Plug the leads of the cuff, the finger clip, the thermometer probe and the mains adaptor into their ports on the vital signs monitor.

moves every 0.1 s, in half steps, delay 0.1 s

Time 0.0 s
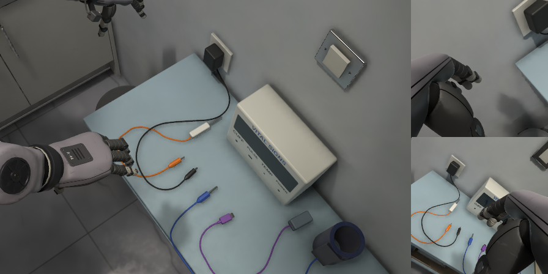C565 R466674312500600500579500561096t515488623i526605624m505606625r484606622l460602603e403613229 L468717426500600500421500439096t515512623i526395624m505394625r484394622l460398603e374634399

hold
Rm500498500
Rm500481499r501490501l500498501
Rm500456485r504458494l505476507
Rm500445462r505437467l511447495
Ri500499500m500460457r503450447l512440467
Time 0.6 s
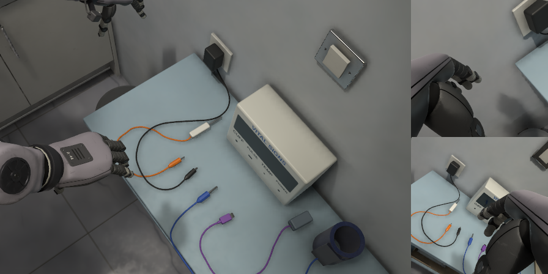C565 R466674312500600500579500561086t515488623i526605624m505571617r487576620l464586609e403613229 L468717426500600500421500439096t515512623i526395624m505394625r484394622l460398603e374634399

Rm500483470r501479458l507463454
Rm500496487r500497480l501490466
Ri500501500m500499494r500499493l499502485
Ri500499501m500500495r500500495l500501494
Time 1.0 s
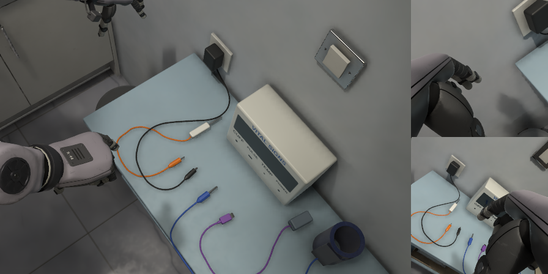C565 R466674312500600500579500561071t515488623i526604625m505544579r489540571l473537566e403613229 L468717426500600500421500439096t515512623i526395624m505394625r484394622l460398603e374634399

R504500500502504499500t500503501i499492501
R512500500504510500500t500507501i499488501
R517500501504514500500t500510501i499488500
R520500502504516500500t500511501i499490500
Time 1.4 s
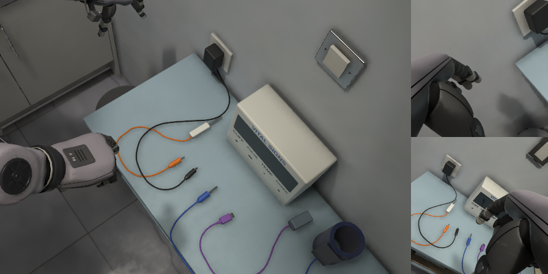C565 R468674312500600502582499557061t515493624i525594626m505544574r489540566l473538560e403613229 L468717426500600500421500439096t515512623i526395624m505394625r484394622l460398603e374634399

R523500502507518500500t500510500i499490500
R525500503508520498500t500510500i499490500
R525500503508522498500t500511500i499489500
R525500506509524499500t500511500i499489500
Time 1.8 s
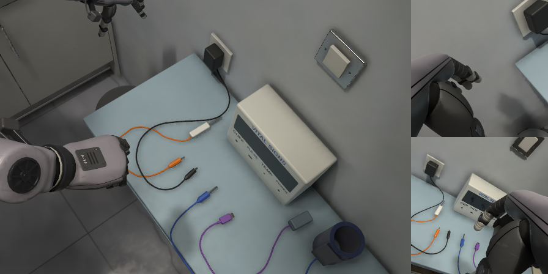C565 R473674313502600508590495544042t515506625i524581626m505544574r489540566l473538560e401619233 L468717426500600500421500439096t515512623i526395624m505394625r484394622l460398603e374634399

R528498504509526499500t500510500i500495500
R530498503511528498500t500509500i500495500
R533498503511528498500t500499500i500498500
R535498504510528496500t500506499i499487498m500500499r500500498l500500499
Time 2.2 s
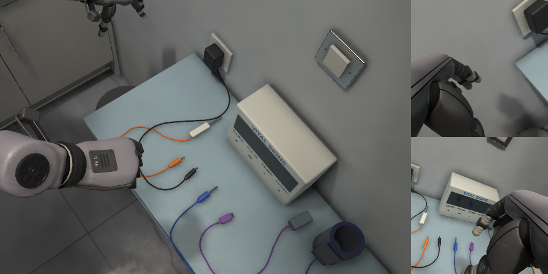C565 R480673314504599515597492525026t515518625i523573626m505544574r489540566l473538560e399626239 L468717426500600500421500439096t515512623i526395624m505394625r484394622l460398603e374634399

R534498505510530496500t500500499i500499500m500500501r500500499
R531500504511532498500t500504500m500500501
R531502504512532497500r500500501
R534502505512530497500l500500501
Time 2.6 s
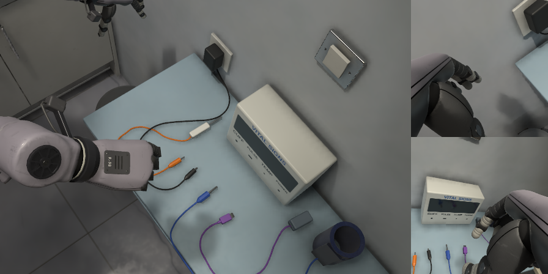C565 R487673315510597521599490501022t515520624i523570626m505544575r489540565l473538559e398634247 L468717426500600500421500439096t515512623i526395624m505394625r484394622l460398603e374634399

R534502505511532498500
R535500504511532498500t500501500
R535500504511532498500
R536500506511530498500
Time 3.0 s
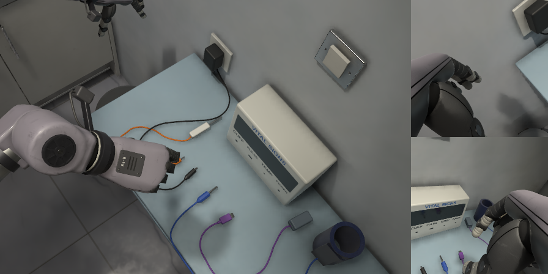C565 R495673317517595527597490476021t515521624i523571626m505544575r489540566l473538560e399640257 L468717426500600500421500439096t515512623i526395624m505394625r484394622l460398603e374634399

R537500507511530498500
R536498506511530498500
R534498505511530498500
R530502507511528498500
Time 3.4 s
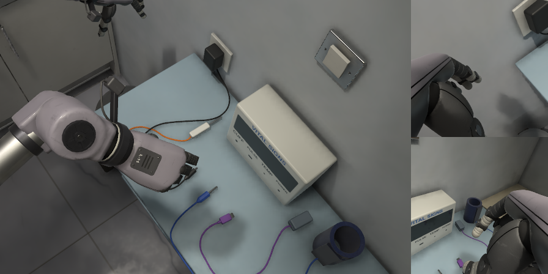C565 R504673318524592530588492454021t515522624i523571626m505544575r489540566l473538560e403645268 L468717426500600500421500439096t515512623i526395624m505394625r484394622l460398603e374634399

R530502507510528496500
R529500505508526498500
R528500507509524499500
R526502505509522499500
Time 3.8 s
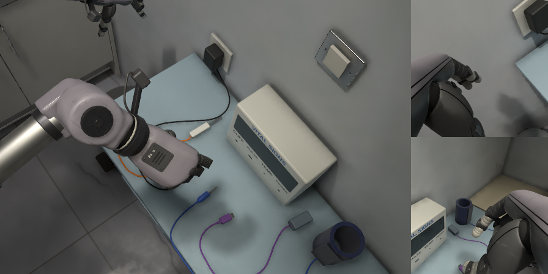C565 R511673320532589531577495436021t515522624i523571626m505544575r489540566l473538560e407647277 L468717426500600500421500439096t515512623i526395624m505394625r484394622l460398603e374634399

R524502504506522499500
R521502504506520499500
R519502505506518499500
R515500502504514500500
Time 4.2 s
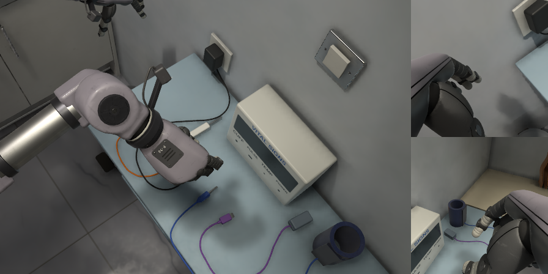C565 R516674321538587531566499425021t515522624i523571626m505544575r489540566l473538560e411648284 L468717426500600500421500439096t515512623i526395624m505394625r484394622l460398603e374634399

R511498503504510500500
hold
hold
hold
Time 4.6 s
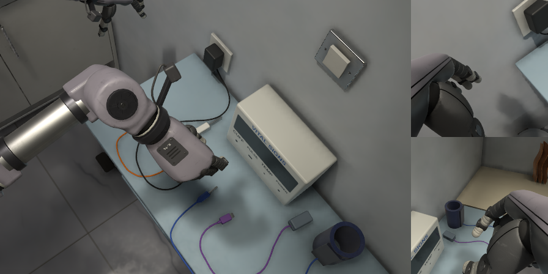C565 R518673321540586531561500421021t515522624i523571626m505544575r489540566l473538560e413648287 L468717426500600500421500439096t515512623i526395624m505394625r484394622l460398603e374634399

hold
R500502500
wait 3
R500502500 L500502500
R500508500e500510500 L500508500e499510498
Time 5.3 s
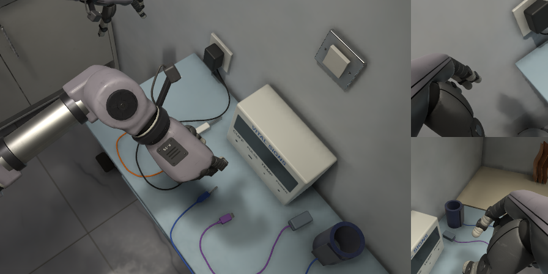C565 R518674321540586531561500421021t515522624i523571626m505544575r489540566l473538560e413648287 L468717426500600500421500439096t515512623i526395624m505394625r484394622l460398603e374633399

R500518500e500520500 L500518500e499522498
R499528498e500530500 L499528498e499530498
R500534500e500536500 L500534500e500536500
R500542500e498540501 L500542500e502538503
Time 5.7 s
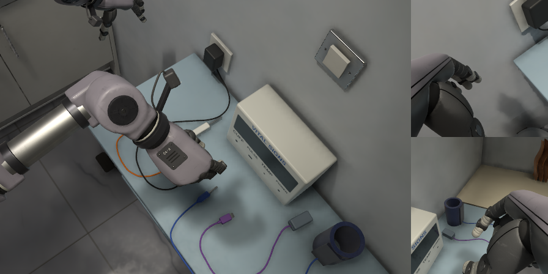C565 R518679321540586531561500421021t515522624i523571626m505544575r489540566l473538560e413652287 L468722426500600500421500439096t515512623i526395624m505394625r484394622l460398603e374637399

R500550500e497542502 L500552500e508532509
R500550500e497542502 L500550500e507534507
R500542500e498542501 L501542502e501540502
R500542500e500542500 L500542500e501542502
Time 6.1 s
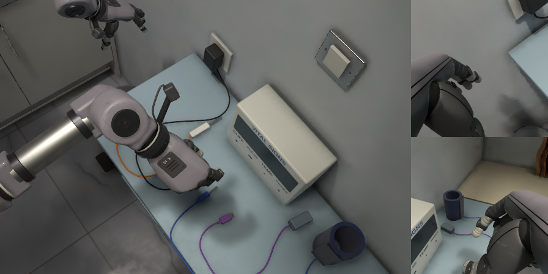C565 R518689321540586531561500421021t515522624i523571626m505544575r489540566l473538560e412661287 L468732426500600500421500439096t515512623i526395624m505394625r484394622l460398603e375645401

R500540500e500542500 L500540500e499542498
R500540500e500540500 L500538500e499542498
R500542500e500540500 L500542500e501540502
R500540500e500540500 L500542500e500540500
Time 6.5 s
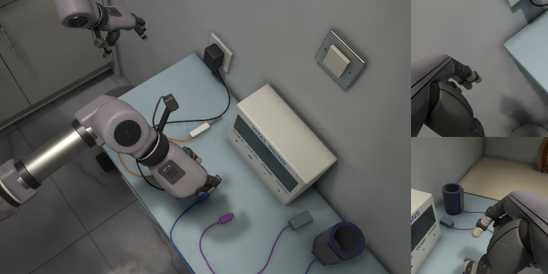C565 R518698321540586531561500421021t515522624i523571626m505544575r489540566l473538560e412670287 L468741426500600500421500439096t515512623i526395624m505394625r484394622l460398603e375654400

R500540500e500542500 L500540500e500542500
R500538500e500540500 L500538500e499542498
R500540500e500540500 L500540500e500540500
R500540500e500540500 L500540500e500540500
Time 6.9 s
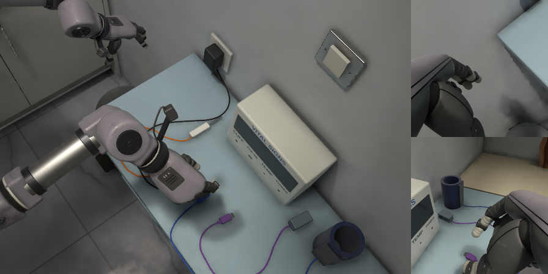C565 R518707321540586531561500421021t515522624i523571626m505544575r489540566l473538560e412679287 L468750426500600500421500439096t515512623i526395624m505394625r484394622l460398603e375663401

R500540500e498540501 L500540500e501540502
R500538500e500540500 L500538500e499540498
R500538500e500540500 L500538500e499540498
R500540500e500540500 L500540500e500540500
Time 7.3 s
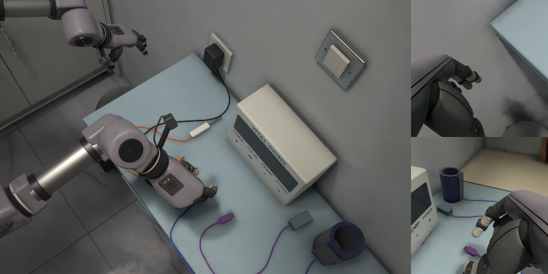C565 R518716321540586531561500421021t515522624i523571626m505544575r489540566l473538560e412688287 L468759426500600500421500439096t515512623i526395624m505394625r484394622l460398603e375672401

R500540500e500540500 L500540500e500542500
R500540500e500540500 L500540500e500542500
R500538500e500540500 L500540500e500540500
R500538500e500540500 L500540500e500540500
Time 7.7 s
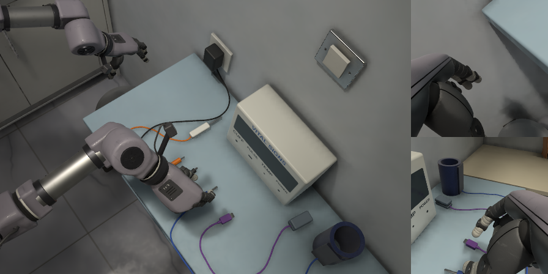C565 R518725321540586531561500421021t515522624i523571626m505544575r489540566l473538560e412697287 L468768426500600500421500439096t515512623i526395624m505394625r484394622l460398603e375681401

R500540500e500540500 L500538500e499540498
R500540500e500540500 L500538500e499542498
R500532500e500540500 L500534500e494544494
R500522500e502534499 L500524500e492544491
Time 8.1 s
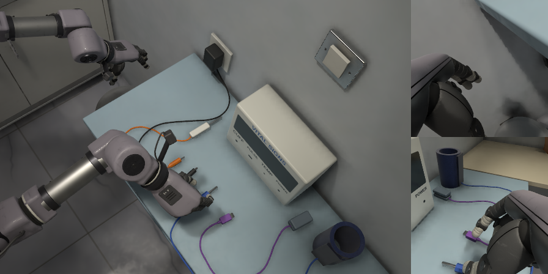C565 R518734321540586531561500421021t515522624i523571626m505544575r489540566l473538560e412706287 L468777426500600500421500439096t515512623i526395624m505394625r484394622l460398603e375690400

R500516500 L500516500
Le499506498
hold
hold
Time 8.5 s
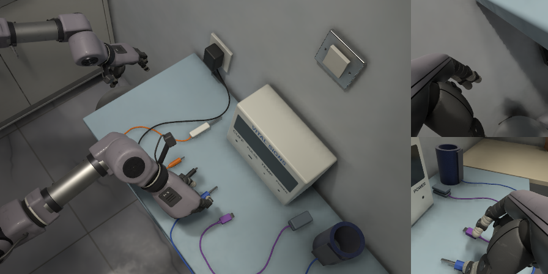C565 R518736321540586531561500421021t515522624i523571626m505544575r489540566l473538560e413710287 L468779426500600500421500439096t515512623i526395624m505394625r484394622l460398603e374696399

hold
R503506501500502500500
R505514504503506501500
R508520505504508500500 L500500500
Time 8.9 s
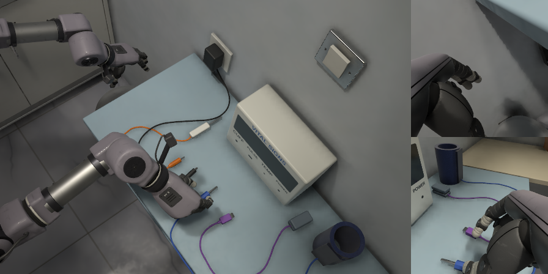C565 R518737321540586531560500420021t515522624i523571626m505544575r489540566l473538560e413711288 L468779426500600500421500439096t515512623i526395624m505394625r484394622l460398603e374696399

R510524505504508500500
R510524505507510500500
R506524506507512500500
R503528505506512499500
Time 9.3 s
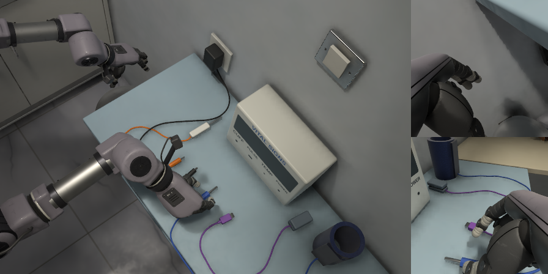C565 R520742322542585532554505416021t515522624i523571626m505544575r489540566l473538560e414711291 L468779426500600500421500439096t515512623i526395624m505394625r484394622l460398603e374696399

R503530505507510500500
R502528503506510501500
R503524501504510500500
R500522500504508500500
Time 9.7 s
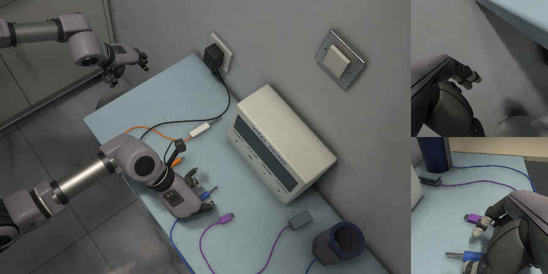C565 R521748323545584532547508412021t515522624i523571626m505544575r489540566l473538560e414711294 L468779426500600500421500439096t515512623i526395624m505394625r484394622l460398603e374696399

R500518500504506500500
R500510500
R500502500
hold
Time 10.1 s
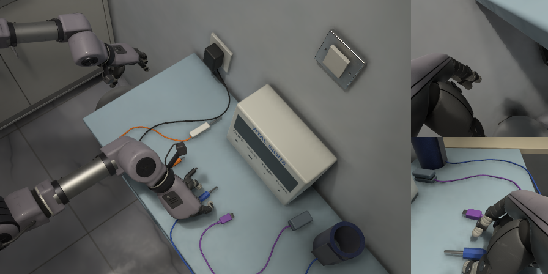C565 R521751323546583532544510411021t515522624i523571626m505544575r489540566l473538560e414711295 L468779426500600500421500439096t515512623i526395624m505394625r484394622l460398603e374696399

hold
R500504500
R500510500
R500514500
R502514499
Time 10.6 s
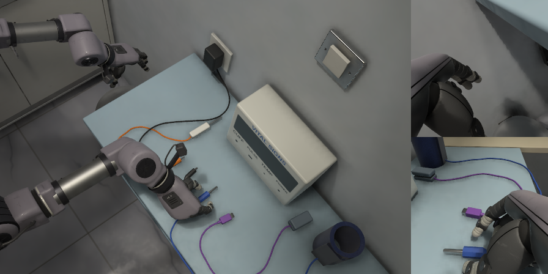C565 R521752323546583532544510411021t515522624i523571626m505544575r489540566l473538560e414711296 L468779426500600500421500439096t515512623i526395624m505394625r484394622l460398603e374696399

R502512499
R499512498
hold
hold
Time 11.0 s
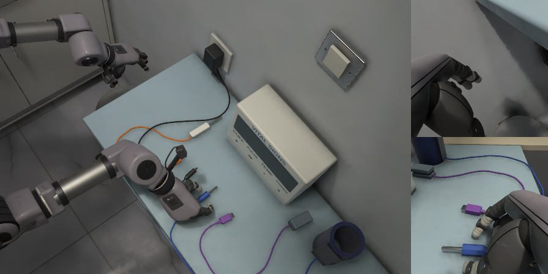C565 R522755323547582532544510411021t515522624i523571626m505544575r489540566l473538560e414711296 L468779426500600500421500439096t515512623i526395624m505394625r484394622l460398603e374696399

Rt500502500i500498500
Rt500505500i500495500
hold
Rt500505500i500494500
R498504501t500504500i500494500
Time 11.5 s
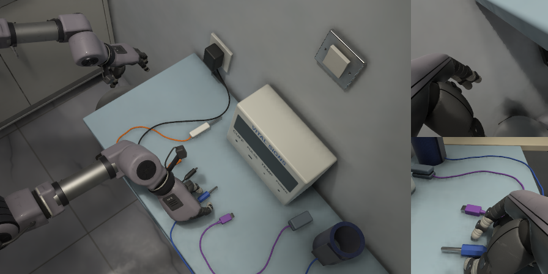C565 R522755323547582532544510411015t515526624i522567626m505544575r489540566l473538560e414711296 L468779426500600500421500439096t515512623i526395624m505394625r484394622l460398603e374696399

Rt500504500i500494500
Rt499504500i499493500
Rt499504500i499493500
Rt499505500i499493499
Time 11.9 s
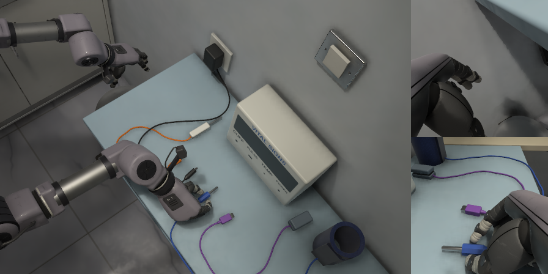C565 R522755323547582532544510411007t515530625i522561626m505544575r489540566l473538560e414711296 L468779426500600500421500439096t515512623i526395624m505394625r484394622l460398603e374696399

Rt499505500i499492499
Rt500508498i499491497m500500499l500500499
Rt502522492i498478490m500500497r500500497l500500498
Rt504535483i497467480l500500497
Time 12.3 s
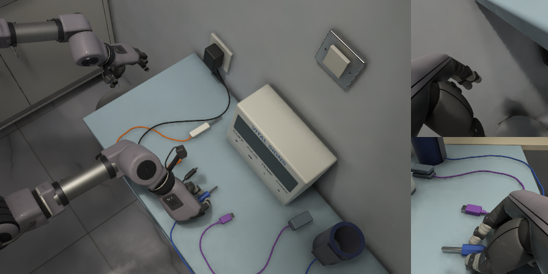C565 R522754323546582533544511411004t515531625i521557626m505544574r489540566l473538559e414711296 L468779426500600500421500439096t515512623i526395624m505394625r484394622l460398603e374696399

Rt505538480i497466478m500500497r500500497
R498500497t505539480i497465478m500500497r500500497l500500498
R498496497t507537482m500500497l500500498
R499492498t510536482m500500497r500500497l500500498
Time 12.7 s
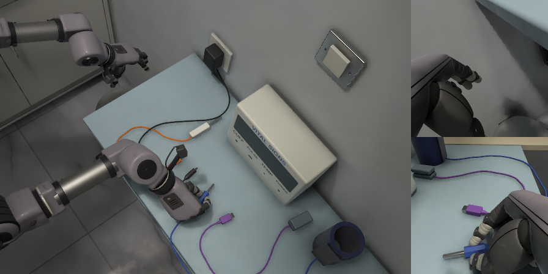C565 R522754323546582533544511411000t509535623i521555625m505544570r489540562l473538556e414711296 L468779426500600500421500439096t515512623i526395624m505394625r484394622l460398603e374696399

R504488502t514535483m500500497r500500497l500500498
R508484505t515529487i498472484m500500497l500500498
R509482506500502500500t515522493i498479490m500500497r500501497l500501498
R509484511t515517495i499483493m500500497l500501498
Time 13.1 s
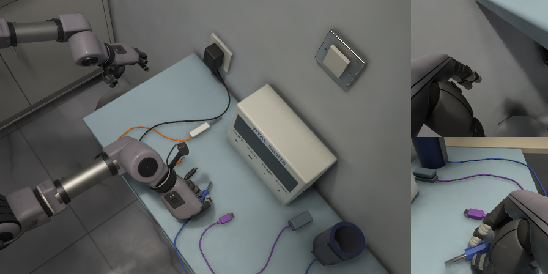C565 R522751324546583532544510411000t508535623i521554625m505544566r489540558l473538554e415711296 L468779426500600500421500439096t515512623i526395624m505394625r484394622l460398603e374696399

R511486514m500500497l500501498
R514486515t508519494m500501498r500501499
R517488516
R518490517t502519493i498480491r500502499l500501499
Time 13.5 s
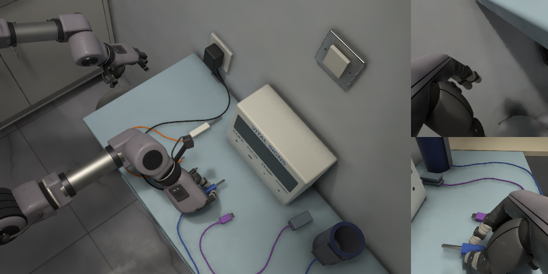C565 R525748327546583532543511410003t517532625i521557626m505544563r488542556l473539552e418710299 L468779426500600500421500439096t515512623i526395624m505394625r484394622l460398603e374696399

R518488522
R516490526
R514492527500502500500
R514494527
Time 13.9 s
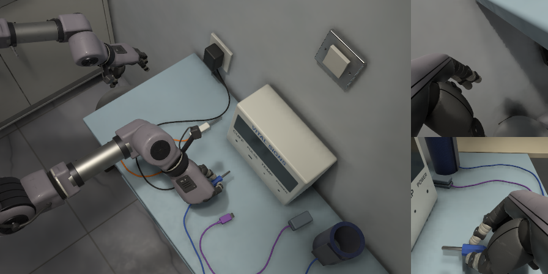C565 R529746332546583532543510410003t516532624i521556626m505545563r488543555l472540551e421709304 L468779426500600500421500439096t515512623i526395624m505394625r484394622l460398603e374696399

R514494527
R512494528
R510494531
R507494531
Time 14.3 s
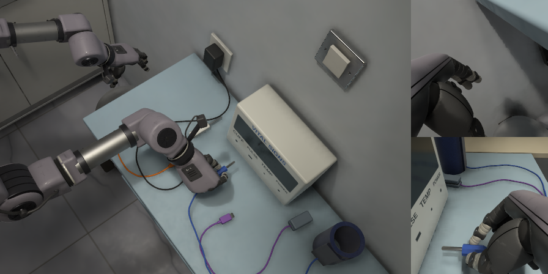C565 R532745338547583532542511410003t516532624i521556626m505545563r488543555l472540551e424707311 L468779426500600500421500439096t515512623i526395624m505394625r484394622l460398603e374696399

R505496527
R502500527
R500500526
R496500524
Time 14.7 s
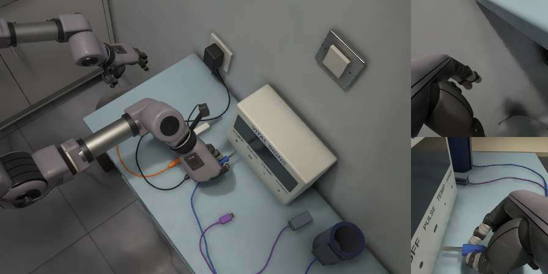C565 R533744344547583531542510410003t516533624i521556626m505545563r488543555l472540551e426705316 L468779426500600500421500439096t515512623i526395624m505394625r484394622l460398603e374696399

R492502521500502500500
R493500519
R493500516
hold
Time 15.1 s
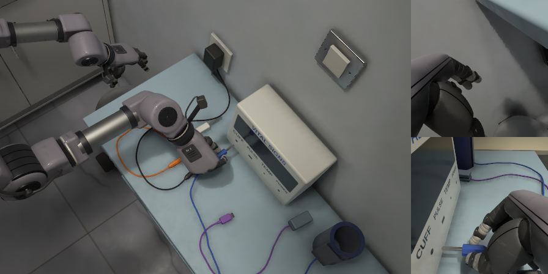C565 R531744349547583531541510410003t516533624i521556626m505545563r488543555l472540551e425704320 L468779426500600500421500439096t515512623i526395624m505394625r484394622l460398603e374696399

hold
hold
R503500501
R505500504
R508498505500498500500
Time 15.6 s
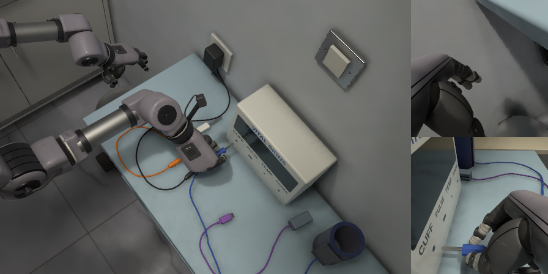C565 R531744349547583531541510410003t516533624i521556626m505545563r488543555l472540551e425704321 L468779426500600500421500439096t515512623i526395624m505394625r484394622l460398603e374696399

R508498505
R507500503
R505500504
R502500503498498501500
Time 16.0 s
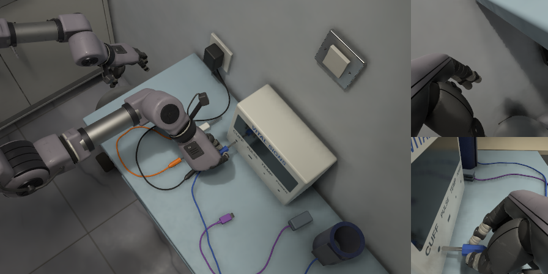C565 R533744350547583531542510410003t516533624i521556626m505545563r488543555l472540551e427703322 L468779426500600500421500439096t515512623i526395624m505394625r484394622l460398603e374696399

R501500502
hold
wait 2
R501498502
R503498505
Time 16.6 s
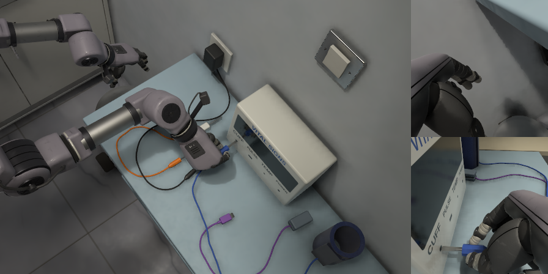C565 R533744351546583531543510410003t516533624i521556626m505545563r488543555l472540551e427703322 L468779426500600500421500439096t515512623i526395624m505394625r484394622l460398603e374696399

R504500507
R505502504
R505502504
R506500506t503519494l500501500
